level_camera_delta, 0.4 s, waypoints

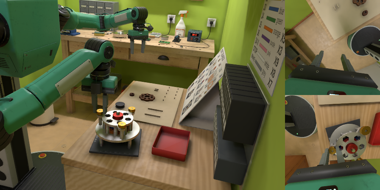R -125 385 721, 0 100 -1, 99 0 -14, 23. L -10 320 1340, 0 100 0, -84 0 -54, 60. Camera 503, 2 41 91, 100 -6 0

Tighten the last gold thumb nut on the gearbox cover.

R500499499500500500513 L500500500500500500501
